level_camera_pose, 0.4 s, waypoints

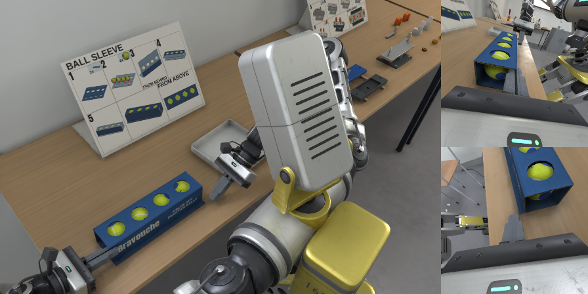R 35 872 686, -57 67 -48, -65 0 76, 0. L -210 852 493, 72 14 68, 68 0 -73, 2. Base. Camera 899, 4 70 71, 100 -6 0
R509718421443567452435500576000 L448713373572514568568500427002 B500500500

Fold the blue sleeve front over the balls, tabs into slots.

R509718421443567452435500576004 L448714373572513568568499427000
